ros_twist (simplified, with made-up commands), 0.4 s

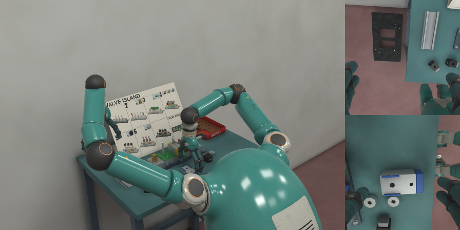R 362 1 64, 0 0 -100, -100 0 0, 102, tips 0 -60 146, 12 59 147, -12 59 147. L 470 346 261, 0 0 -100, 0 -100 0, 126, tips 0 75 145, 12 -74 147, -12 -74 147. Base. Camera -750 920 1007, 72 -54 -44, -61 -79 -3

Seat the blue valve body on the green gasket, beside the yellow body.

right_twist: {linear: {x: 0.001, y: 0.002, z: -0.081}, angular: {x: 0.00, y: 0.00, z: 0.00}}
right_gripper: {position: 0.071}
right_thumb: {thumb_x: 0.000, thumb_y: 0.020, thumb_z: 0.000}
right_index: {index_x: 0.000, index_y: -0.042, index_z: 0.000}
right_middle: {middle_x: 0.000, middle_y: -0.043, middle_z: 0.000}
left_twist: {linear: {x: 0.000, y: 0.000, z: 0.000}, angular: {x: 0.00, y: 0.00, z: 0.00}}
left_gripper: {position: 0.126}
left_thumb: {thumb_x: 0.000, thumb_y: 0.000, thumb_z: 0.000}
left_index: {index_x: 0.000, index_y: 0.000, index_z: 0.000}
left_middle: {middle_x: 0.000, middle_y: 0.000, middle_z: 0.000}
cmd_vel: {linear: {x: 0.000, y: 0.000}, angular: {z: 0.000}}
